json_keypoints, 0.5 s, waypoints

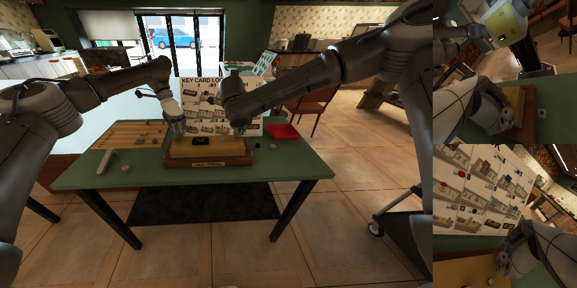R 659 -133 97, 0 -1 -100, 78 -63 0, 22, tips 15 31 134, 26 71 135, 7 68 136, -11 43 71. L 660 139 96, 0 0 -100, 80 61 0, 19, tips 16 -32 135, 25 -69 136, 7 -68 136, -11 -44 71. Base. Camera 143 -5 443, 79 -4 -62, -6 -100 0
{"right": {"points": [658.9, -131.6, 216.5, 642.2, -119.2, 96.4, 675.1, -145.8, 96.6], "thumb": [15.3, 30.9, 134.1], "index": [25.7, 70.7, 134.9], "middle": [7.2, 68.2, 135.5], "ring": [-10.8, 43.4, 70.8]}, "left": {"points": [660.0, 139.0, 215.9, 675.7, 151.2, 96.0, 644.3, 127.3, 95.9], "thumb": [15.5, -32.4, 134.8], "index": [25.4, -68.6, 135.6], "middle": [7.3, -67.6, 136.2], "ring": [-10.6, -43.7, 70.9]}, "base": [0.0, 0.0, 0.000]}

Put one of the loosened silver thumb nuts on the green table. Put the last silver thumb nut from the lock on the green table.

{"right": {"points": [659.6, -132.3, 216.2, 642.0, -122.4, 96.2, 676.5, -143.8, 96.2], "thumb": [15.3, 28.9, 134.1], "index": [25.7, 62.9, 135.6], "middle": [6.2, 68.2, 135.5], "ring": [-10.8, 43.4, 70.9]}, "left": {"points": [661.1, 139.1, 215.9, 668.2, 146.9, 95.9, 652.9, 131.8, 95.9], "thumb": [17.6, -50.8, 128.2], "index": [24.5, -60.1, 132.5], "middle": [6.5, -58.3, 131.9], "ring": [-10.6, -43.7, 67.9]}}
